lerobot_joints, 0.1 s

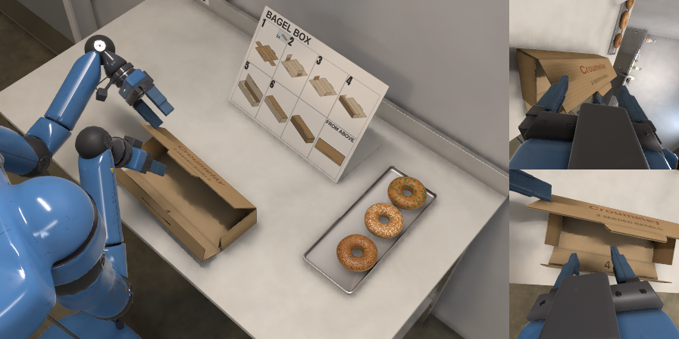R joints -50 10 116 -26 -104 21, 437 69 137, 52 -3 -85, 26 -95 20, 60. L joints 15 21 90 64 -110 14, 551 144 168, 5 -86 -50, 3 -50 87, 92. Torso joints 681. Base. Camera -57 -720 1356, 44 39 -81, 67 -74 0
{"right_j1.pos": -50.5, "right_j2.pos": 9.8, "right_j3.pos": 115.6, "right_j4.pos": -25.9, "right_j5.pos": -104.1, "right_j6.pos": 21.0, "right_grip.pos": 64, "left_j1.pos": 14.7, "left_j2.pos": 21.1, "left_j3.pos": 90.1, "left_j4.pos": 64.4, "left_j5.pos": -109.7, "left_j6.pos": 13.7, "left_grip.pos": 98, "t1.pos": 681.1, "forward.pos": 0.0, "left.pos": 0.0, "turn_left.pos": 0.0}

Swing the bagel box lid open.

{"right_j1.pos": -51.5, "right_j2.pos": 7.9, "right_j3.pos": 117.9, "right_j4.pos": -27.3, "right_j5.pos": -103.8, "right_j6.pos": 13.2, "right_grip.pos": 61, "left_j1.pos": 14.8, "left_j2.pos": 20.6, "left_j3.pos": 89.8, "left_j4.pos": 64.2, "left_j5.pos": -109.4, "left_j6.pos": 13.2, "left_grip.pos": 100, "t1.pos": 680.9, "forward.pos": 0.0, "left.pos": 0.0, "turn_left.pos": 0.0}
